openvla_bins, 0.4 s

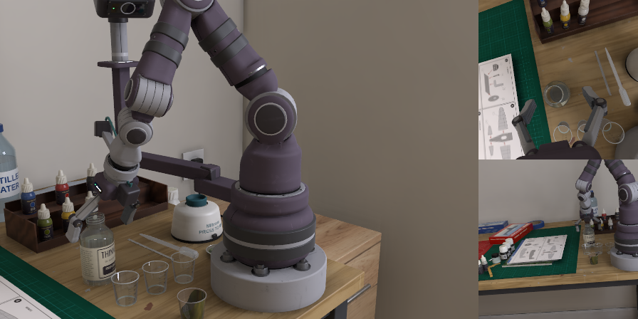R -202 99 760, -38 75 55, 67 -19 72, 79. Camera 379, 1 -97 -26

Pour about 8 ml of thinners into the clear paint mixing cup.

124 147 137 128 128 128 186
